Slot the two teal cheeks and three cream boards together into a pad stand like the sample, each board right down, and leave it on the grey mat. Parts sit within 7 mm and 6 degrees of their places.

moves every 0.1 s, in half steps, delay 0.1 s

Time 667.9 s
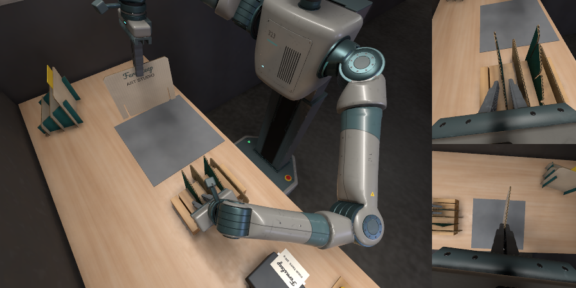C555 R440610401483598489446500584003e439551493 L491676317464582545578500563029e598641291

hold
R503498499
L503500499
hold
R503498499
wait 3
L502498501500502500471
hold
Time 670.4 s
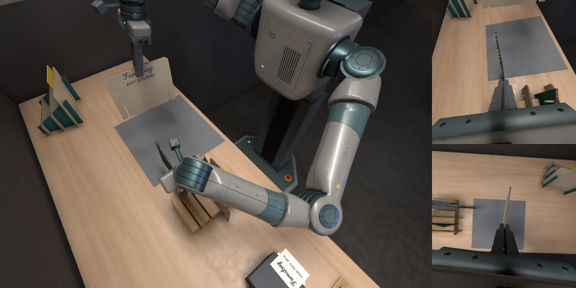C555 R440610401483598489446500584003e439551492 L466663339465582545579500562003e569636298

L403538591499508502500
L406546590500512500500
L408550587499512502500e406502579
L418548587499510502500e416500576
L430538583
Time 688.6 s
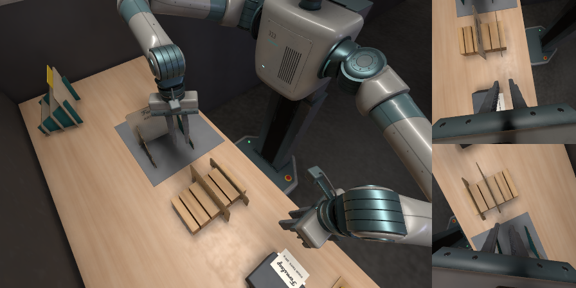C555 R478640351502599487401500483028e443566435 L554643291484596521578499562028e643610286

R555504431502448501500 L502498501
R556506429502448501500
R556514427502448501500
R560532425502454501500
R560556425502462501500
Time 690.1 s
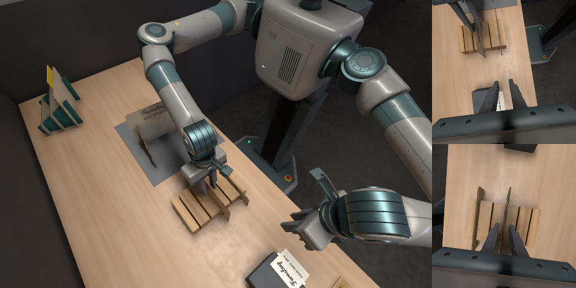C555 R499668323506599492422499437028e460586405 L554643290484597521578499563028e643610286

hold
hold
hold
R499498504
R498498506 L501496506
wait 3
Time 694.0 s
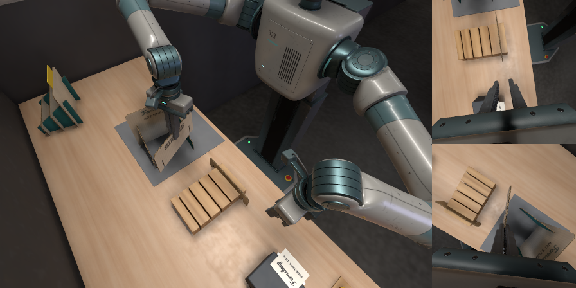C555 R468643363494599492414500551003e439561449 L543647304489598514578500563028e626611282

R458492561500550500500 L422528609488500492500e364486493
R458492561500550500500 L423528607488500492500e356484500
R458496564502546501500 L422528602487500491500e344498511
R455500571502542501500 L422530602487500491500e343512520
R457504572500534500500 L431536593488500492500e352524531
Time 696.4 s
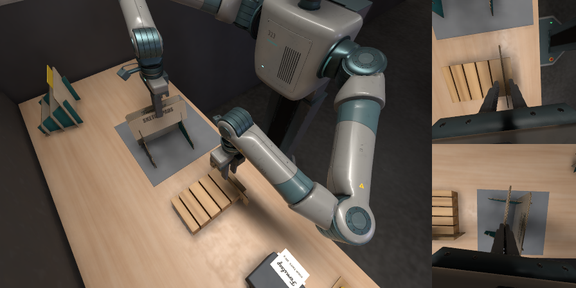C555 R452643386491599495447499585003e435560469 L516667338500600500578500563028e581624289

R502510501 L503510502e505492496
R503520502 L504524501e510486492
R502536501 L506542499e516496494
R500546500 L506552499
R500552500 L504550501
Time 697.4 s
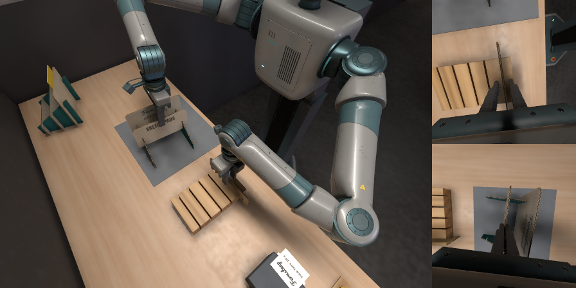C555 R452657386492600495447500585003e433567468 L517678338500600500578500563028e584626288

R504554501
R502560501e495532487
R503558502
R503550502
R503532502
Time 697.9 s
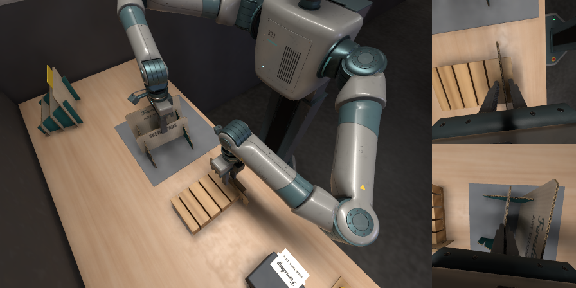C555 R452668386492600495447500585003e432573466 L517678338500600500578500563028e584627288

R502516501
hold
R501510503
hold
hold
hold
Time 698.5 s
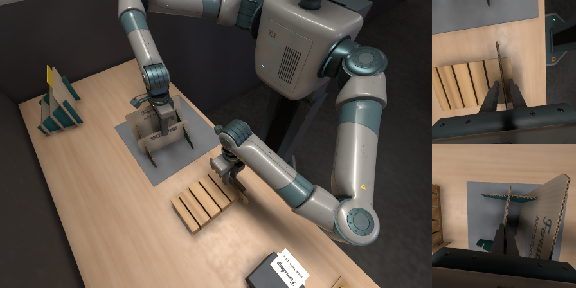C555 R452671386491599495447500585003e432575465 L517678338500600500578500563028e584627288

hold
L499498502
hold
hold
R501510503500500500540 L500498500500500500472
R501510503500500500540
R500506500499500502537
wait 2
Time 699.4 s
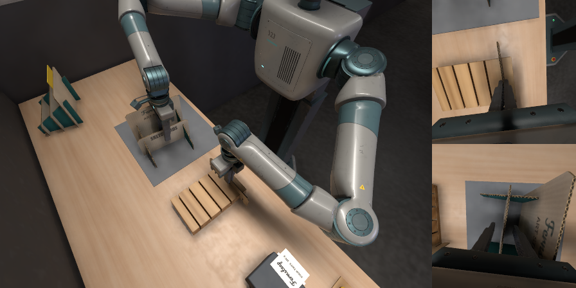C555 R452673386491600495447500585051e432576465 L517678337500600500578500563003e584627288

hold
R502490501 L501490503
R501472503 L501470503
R502442501 L498444506500502500500e483456493
R503406502 L494420508500506500500e474426489
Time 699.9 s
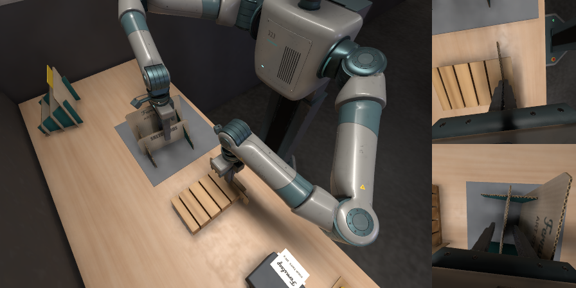C555 R452670386491599495447500585051e432574466 L517675338500600500578500563003e583624288

R503378502 L485418514500514500500e465416491
R501360503 L474436521500524500500e454422500
R498356506 L460460526500536500500e449440506
R496362512 L452478527500544500500
R489386534 L449488528500548500500
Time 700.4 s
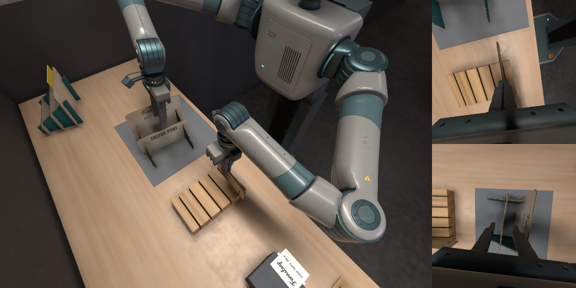C555 R452645386491599494447500585051e435560471 L512663341500600500586500551003e574610288

R477422565 L446494528500550500500
R463454596e503494602 L445496530500550500500
R454474616e502510623 L444496532500550500500
R448484624e506520628 L444494532499550502500
R448486624e510526629 L444494532499550502500
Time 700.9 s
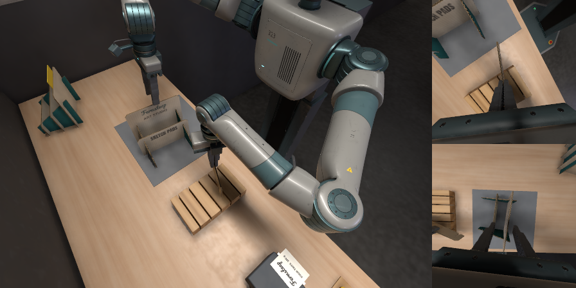C555 R446632399491599494447500585051e436557486 L502662346501600500598499521003e565609291

R456486609e511528610 L446494533499552502500
R466488584e512520581 L447496531502552501500
R480494554 L448496530502550501500
L449496528502550501500
L449496528499550502500
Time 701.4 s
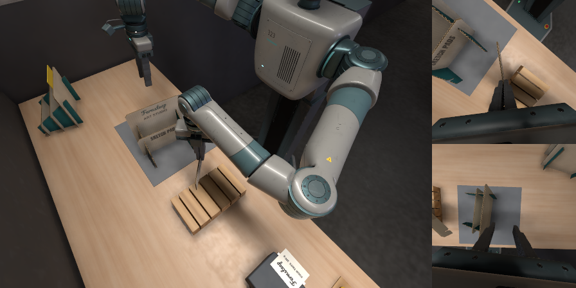C555 R437630419491599494447500585051e438561509 L489661353501600500598499482003e552607299

L448496530499550502500
L448496530499550502500
L448494530499550502500
L448496530499550502500
L448496530502550501500
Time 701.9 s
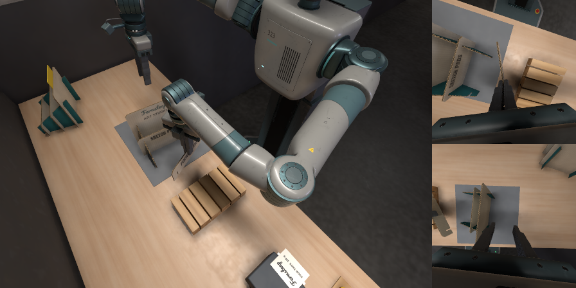C555 R436630420491599495447500585051e438561509 L478661358500600499586499449003e542606306

L448498530502550501500
L448498530502550501500
L445498537499548502500
L443502548499544502500
L446504553499534502500
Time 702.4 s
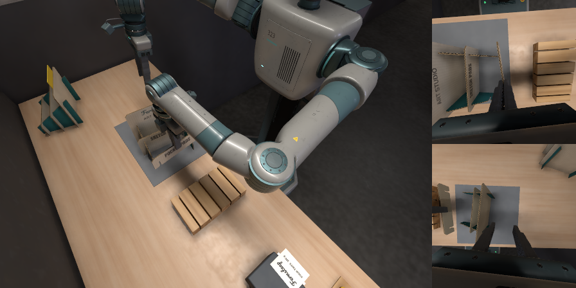C555 R436630420491599495447500585051e438561509 L468661364500600500566500425003e535605313

L460506548499522502500e459494549
L473504535
L488502521
L495500511
hold
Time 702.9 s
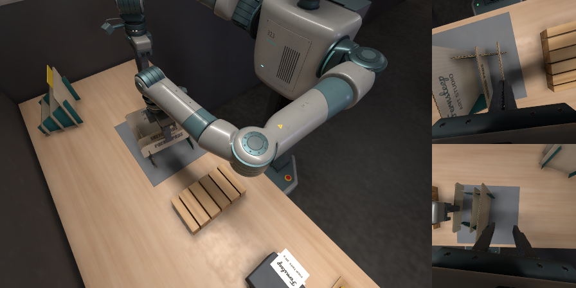C555 R436630420491599495447500585051e438561509 L459662372500600499553499415003e527604321

hold
hold
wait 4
L506498499
R504496498
L506498499
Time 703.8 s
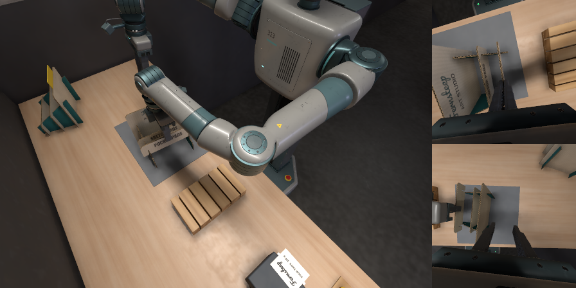C555 R436630420491599495447500585051e438561509 L459662373500600499553500415003e526604322

hold
hold
hold
L506506499
L507516500500502500500
L507530500
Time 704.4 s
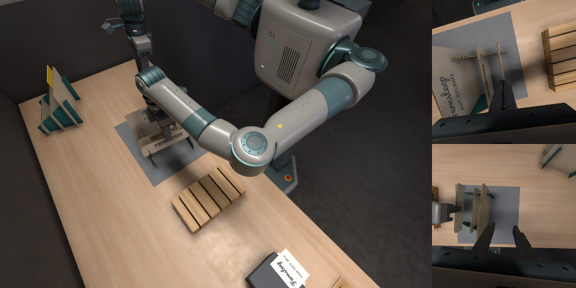C555 R436630420491599495447500585051e438561508 L459663372500600499553500415003e527604322

L504538501
L504540501
L504538501
L503534499
L503532499
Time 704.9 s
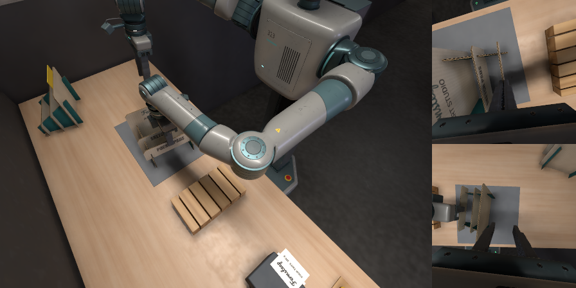C555 R436630420491599495447500585051e438561508 L460671373500600499553499415003e527609322

L501536498
L501544498
L502544497
L504540498
L504526501
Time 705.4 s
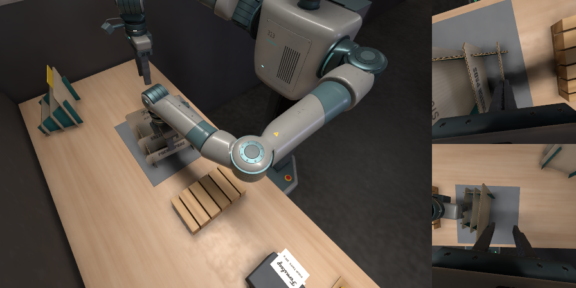C555 R436630420491599495447500585051e438561508 L459679372500600500553500415003e528614322

hold
L503508499
hold
hold
L503508499502500501540
L503508499502500501540
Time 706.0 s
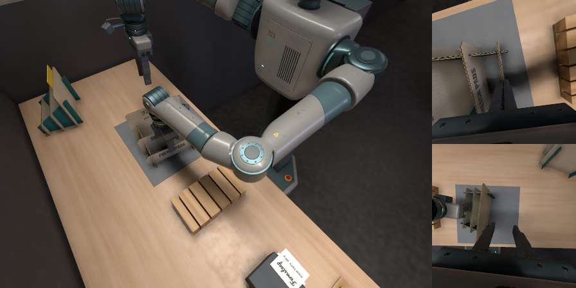C555 R436630420491599495447500585051e438561508 L459680372500600500553500415003e528615322

L503506499500500500537
hold
L504494501499500502500
hold
L503488499
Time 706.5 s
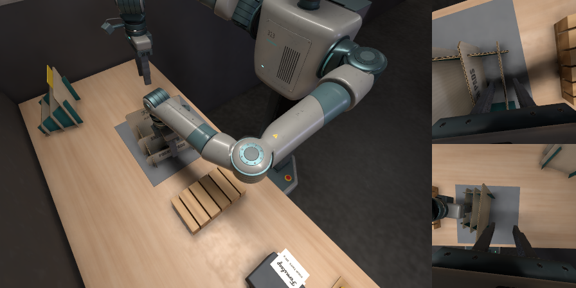C555 R436630420491599495447500585051e438561508 L460681372500600500553500415051e528616322

L503474499
L503448499e494466498
L501416498
L512398486
L528396466
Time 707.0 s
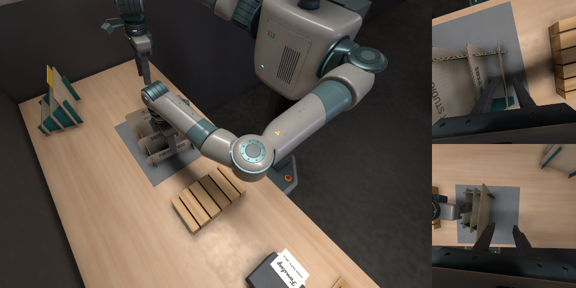C555 R436630420491599495447500585051e438561508 L460670372499600500553500415051e528609321

L549406444
L566420426
L575430420
L577438420
L568448430e564464440
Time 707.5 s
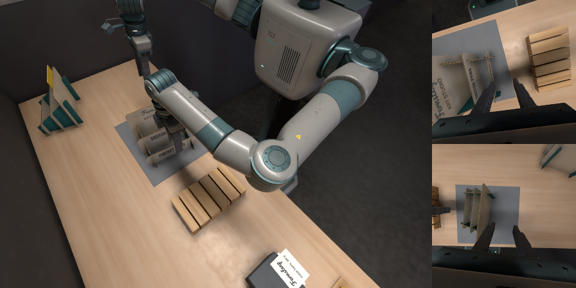C555 R436630420491599495447500585051e438561508 L470655360499600500553500415051e536602311

L552462446e549450454
L534474465e531456473
Le516470487
hold
hold
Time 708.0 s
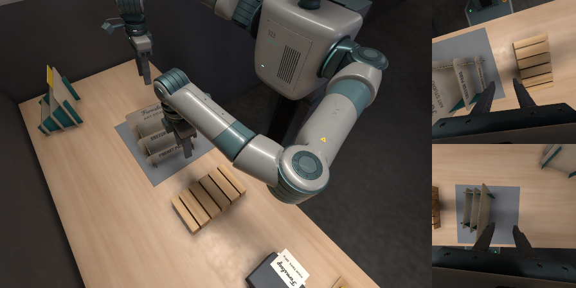C555 R436630420491599495447500585051e438562509 L478649352499600500553500415051e546593302

hold
hold
hold
L504498501
hold
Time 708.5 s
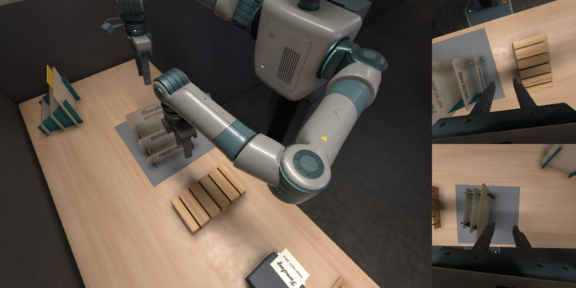C555 R436630420491599495447500585051e438562508 L478649351500600500553500415051e546593302

hold
hold
hold
hold
hold
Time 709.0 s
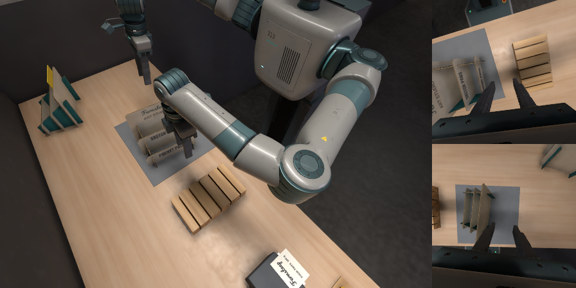C555 R436630420491599495447500585051e438562508 L478649351500600500553500415051e546593302

done
